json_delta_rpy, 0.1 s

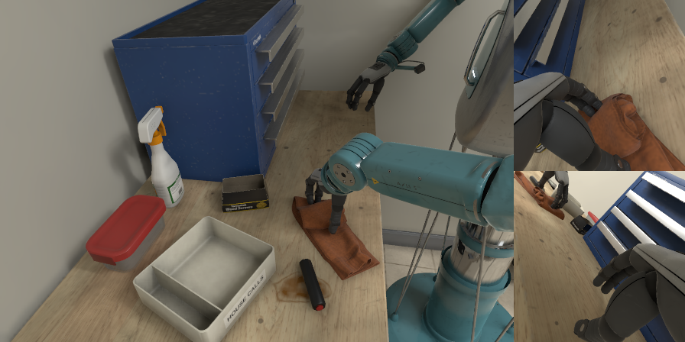R 405 -94 62, 15 36 -92, 36 85 39, 51, tips 15 14 124, 21 79 125, 4 79 125. L 314 353 29, 9 6 -99, -75 67 -2, 76, tips 15 -1 125, 21 -92 126, 4 -92 125. Base. Camera 95 837 512, 51 -64 -57, -82 -57 -9

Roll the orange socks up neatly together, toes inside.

{"left": {"grip": 0.78}}
